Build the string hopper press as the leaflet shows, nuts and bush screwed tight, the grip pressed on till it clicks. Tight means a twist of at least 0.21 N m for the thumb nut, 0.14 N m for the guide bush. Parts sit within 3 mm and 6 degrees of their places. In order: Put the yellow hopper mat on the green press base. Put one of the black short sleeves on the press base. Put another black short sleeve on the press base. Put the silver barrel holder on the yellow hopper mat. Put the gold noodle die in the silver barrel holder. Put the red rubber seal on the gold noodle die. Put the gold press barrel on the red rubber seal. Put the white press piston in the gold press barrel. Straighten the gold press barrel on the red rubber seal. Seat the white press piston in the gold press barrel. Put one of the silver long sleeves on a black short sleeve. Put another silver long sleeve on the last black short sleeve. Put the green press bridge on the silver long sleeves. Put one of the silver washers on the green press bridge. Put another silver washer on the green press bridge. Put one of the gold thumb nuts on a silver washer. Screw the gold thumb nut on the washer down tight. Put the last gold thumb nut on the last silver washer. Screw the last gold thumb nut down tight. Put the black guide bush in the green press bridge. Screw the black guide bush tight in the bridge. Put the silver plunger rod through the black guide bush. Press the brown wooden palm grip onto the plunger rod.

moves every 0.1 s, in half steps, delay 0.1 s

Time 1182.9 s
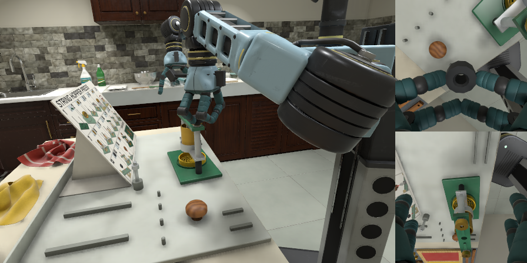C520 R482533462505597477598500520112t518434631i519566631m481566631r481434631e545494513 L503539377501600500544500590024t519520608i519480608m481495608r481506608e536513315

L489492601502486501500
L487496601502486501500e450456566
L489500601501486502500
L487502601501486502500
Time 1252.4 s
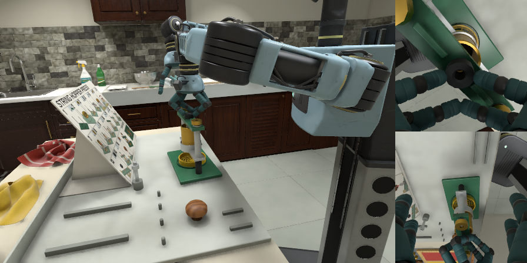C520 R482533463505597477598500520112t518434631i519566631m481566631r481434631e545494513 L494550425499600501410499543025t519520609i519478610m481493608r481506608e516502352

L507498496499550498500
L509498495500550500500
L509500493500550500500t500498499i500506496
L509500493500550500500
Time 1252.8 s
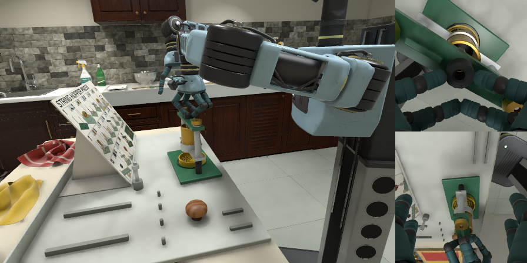C520 R482533463505597477598500520112t518434631i519566631m481566631r481434631e545494513 L496550424500600501426499567025t519520609i519478610m481493608r481506608e516503351

L507500494500548500500
L507498494500548500500e501500496
L506498492500548500500
L504498493498550501500
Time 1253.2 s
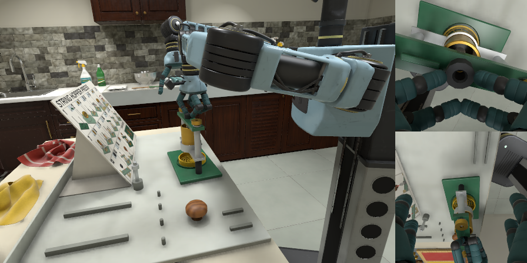C520 R482533462505597477598500520112t518434631i519566631m481566631r481434631e545494513 L496550423500600501448499585025t519520609i519478609m481493608r481506608e516504350

L504500493498550501500
L504498493500546500500
L502498493500534500500
hold
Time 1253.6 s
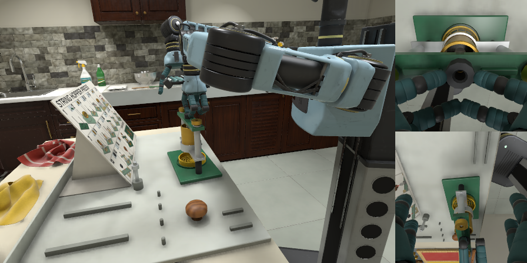C520 R482533462505597477598500520112t518434631i519566631m481566631r481434631e545494513 L497550422500600501474499597025t519520609i519478609m481493608r481506608e516504349

hold
hold
hold
L503500497499514498500
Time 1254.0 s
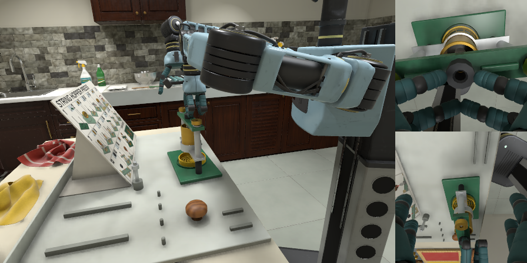C520 R482533463505597477598500520112t518434631i519566631m481566631r481434631e545494513 L497550421500600501482499598025t519520609i519478609m481493608r481506608e516505348

L505500495499530498500
L504500493500544500500
L502500493500548500500
L502500491500550500500
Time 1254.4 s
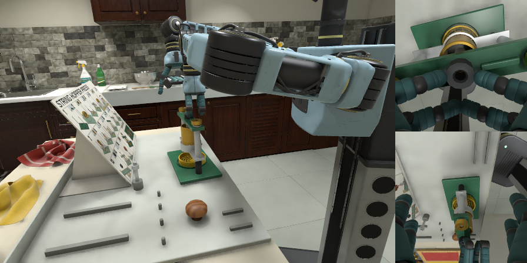C520 R482533463505597477598500520112t518434631i519566631m481566631r481434631e545494513 L497550421500600501500499600025t519520609i519479609m481493608r481506608e516505347

L502500491500548500500
L500498492500548500500
L500498494498548501500
L498498492498550501500
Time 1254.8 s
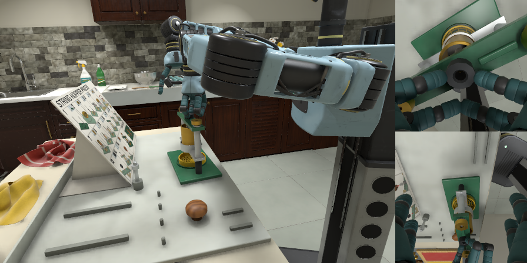C520 R482533462505597477598500520112t518434631i519566631m481566631r481434631e545493513 L497550420501600501525499597025t519520609i519479609m481493608r481506608e516506346

L498498494500550500500
L496498495500550500500
L496500495500548500500
L496500495500548500500
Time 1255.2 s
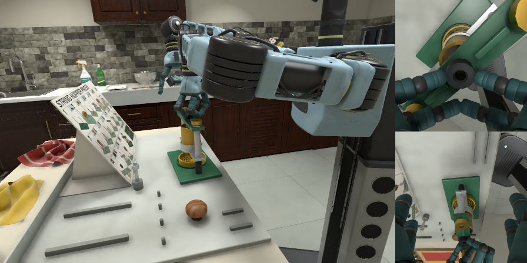C520 R482533462505597477598500520112t518434631i519566631m481566631r481434631e545493513 L496550418501600500555499584025t519520609i519479609m481493608r481506608e516508346

L496500495500548500500e501498498
L496500495500550500500
L496498495498550501500
L495498497498550501500
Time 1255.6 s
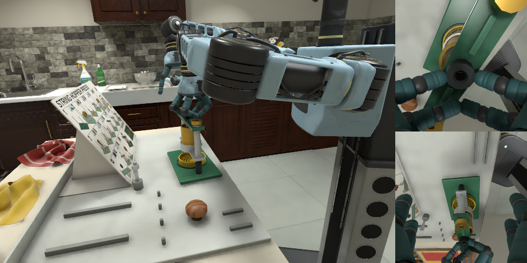C520 R482533462505597477598500520112t518434631i519566631m481566631r481434631e545494513 L495550417501600500576499565025t519520609i519479609m481493608r481506608e517508345

L495500497500548500500
L495500497500548500500
L493498498500548500500
L493498498498550501500
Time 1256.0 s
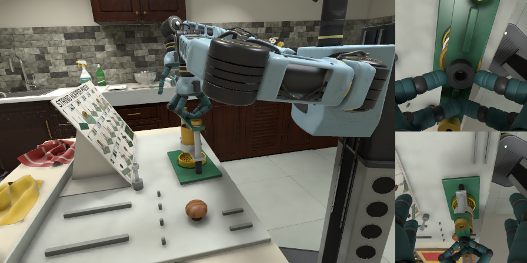C520 R482533462505597477598500520112t518434631i519566631m481566631r481434631e545494513 L494550417501600500590499544025t519520609i519479609m481493608r481506608e517508345

L496498499498550501500
L496498499500548500500
L494498500500548500500
L494498502500548500500
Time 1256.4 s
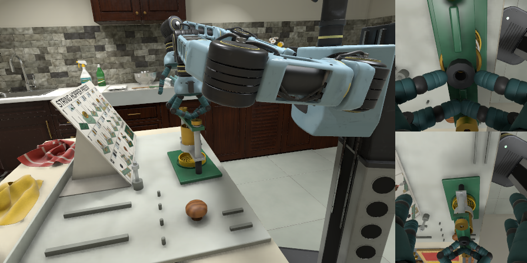C520 R482533462505597477598500520112t518434631i519566631m481566631r481434631e545494513 L493550416501600499599499516025t519520609i519479609m481493608r481506608e517509345

L494498502500550500500
L494500502500550500500
L496500501500548500500
L497500503500548500500
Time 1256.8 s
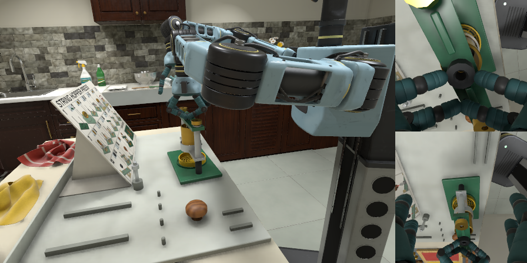C520 R482533462505597477598500520112t518434631i519566631m481566631r481434631e545494514 L492550417501600499599499487025t519520609i519479608m481493608r481506608e516510345

L495498504498548501500
L495498504498550501500
L495500505500550500500
L495500505500550500500
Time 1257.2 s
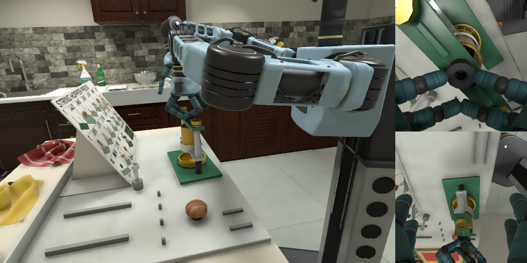C520 R482533462505597477598500520112t518434631i519566631m481566631r481434631e545494514 L490550417501600499591499460025t519520609i519479608m481493608r481506608e516510346

L497500505500548500500
L497498505501548502500
L497498505501548502500
L498500507500550500500e498496509
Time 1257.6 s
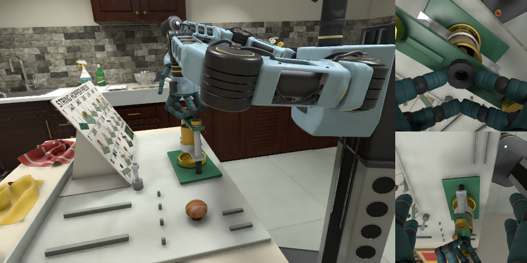C520 R482533462505597477598500520112t518434631i519566631m481566631r481434631e545494514 L489550418500600499576499435025t519520609i519479608m481493608r481506608e515511347

L498500507500546500500
L499500504500532500500
hold
hold
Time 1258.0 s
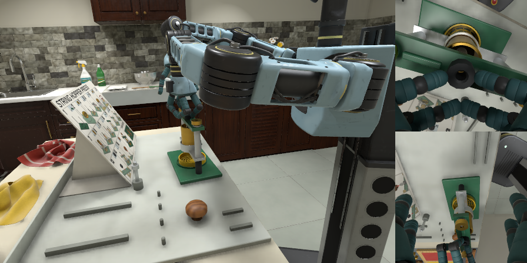C520 R482533462505597477598500520112t518434631i519566631m481566631r481434631e545494513 L489550419500600499556499417025t519520609i519479608m481493608r481506608e515511348

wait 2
Lt500498500i500503499m500502499r500498499
Lt500501500i500500501m500499500r500499500
Lt500502500i500498500m500498500r500502500
Lt500504500i500496500m500496500r500505500
Lt500507503i500492504m500485500r500516500
Lt500509506i500489508m500482503r500519503
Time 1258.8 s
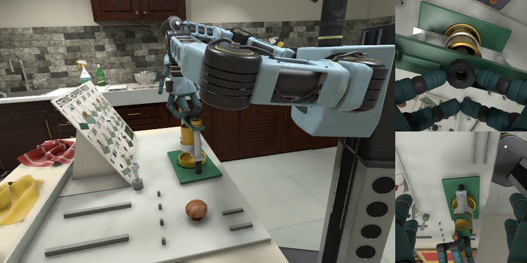C520 R482533463505597477598500520112t518434631i519566631m481566631r481434631e545494513 L489550419500600499555499416029t519522609i519477609m481491608r481508608e515511348

Lt500508506i500495504
Lt500503502i500499501
L502506499498502501500t500498498i500502498
Lt500496497
